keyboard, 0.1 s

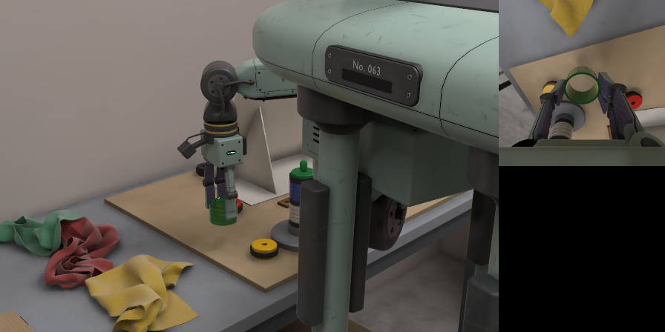R -59 512 1157, 0 100 0, -46 0 89, 54. Base. Camera 613, -1 35 94, 100 2 0

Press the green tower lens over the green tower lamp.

> d12 r20 w1 x9
